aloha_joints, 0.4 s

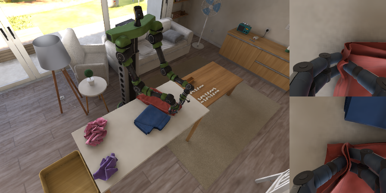R joints -13 20 80 11 -59 168, 642 -81 800, 1 7 -100, -91 -41 -4, 0, tips 0 6 140, 12 22 144, -12 18 145. L joints -7 30 66 41 -95 94, 634 64 818, 0 0 -100, -12 -99 0, 0, tips 0 16 143, 12 -2 146, -12 0 146. Torso joints 599. Base. Camera 1020 -1048 2140, -42 51 -75, 73 68 5
[-0.117, 0.523, 1.161, 0.721, -1.653, 1.643, 0.00, 0.000, 0.016, 0.143, 0.012, -0.002, 0.146, -0.012, 0.000, 0.146, -0.231, 0.346, 1.392, 0.183, -1.030, 2.931, 0.00, 0.000, 0.006, 0.140, 0.012, 0.022, 0.144, -0.012, 0.018, 0.145, 0.599, 0.000, 0.000, 0.000]

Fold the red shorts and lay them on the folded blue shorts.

[-0.117, 0.522, 1.174, 0.722, -1.662, 1.652, 0.00, 0.000, -0.013, 0.127, 0.012, 0.021, 0.132, -0.012, 0.025, 0.130, -0.230, 0.341, 1.407, 0.188, -1.035, 2.929, 0.00, 0.000, 0.025, 0.125, 0.012, 0.002, 0.138, -0.012, -0.004, 0.135, 0.599, 0.000, 0.000, 0.000]
